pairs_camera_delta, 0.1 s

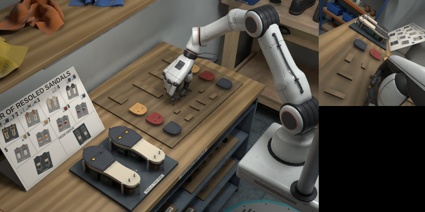R 89 -39 2011, -1 75 66, -74 44 -51, 0, tips 24 53 156, 26 80 158, 9 62 105, -14 57 93, -30 55 84. Base. Camera 2130, 2 -75 -66

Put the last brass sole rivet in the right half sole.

position x=+0 y=+1 z=+1 thumb thumb_x=+1 thumb_y=+2 thumb_z=-3 index index_x=+1 index_y=-3 index_z=-3 middle middle_x=+0 middle_y=+0 middle_z=-3 ring ring_x=-1 ring_y=+1 ring_z=-2 little little_x=+1 little_y=+1 little_z=-1 | base forward=+0 left=+0 turn_left=+0.0
